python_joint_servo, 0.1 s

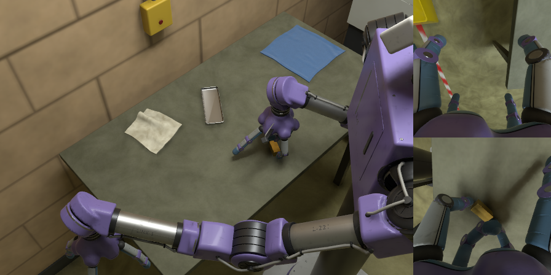R joints -26 0 139 65 -150 131, 284 -249 24, -1 4 -100, 38 -92 -4, 66, tips 0 -41 181, 146 0 157, 0 45 180, 26 0 113. L joints 49 0 55 48 -131 138, 736 258 92, 0 0 -100, 0 -100 0, 195, tips 0 110 179, 110 0 179, 0 -110 179, -110 0 179. Camera 365 682 1244, 11 -61 -79, -99 -14 -3
right.servo_j([-0.448, 0.008, 2.417, 1.129, -2.619, 2.284])
right.gripper.move(0.066)
right.move_thumb(0.000, -0.041, 0.181)
right.move_index(0.146, 0.000, 0.157)
right.move_middle(0.000, 0.045, 0.180)
right.move_ring(0.026, 0.000, 0.113)
left.servo_j([0.851, 0.000, 0.963, 0.830, -2.284, 2.401])
left.gripper.move(0.195)
left.move_thumb(0.000, 0.110, 0.179)
left.move_index(0.110, 0.000, 0.179)
left.move_middle(0.000, -0.110, 0.179)
left.move_ring(-0.110, 0.000, 0.179)

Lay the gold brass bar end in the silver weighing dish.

right.gripper.move(0.051)
right.move_thumb(0.000, -0.031, 0.181)
right.move_index(0.146, 0.000, 0.158)
right.move_middle(0.000, 0.038, 0.180)
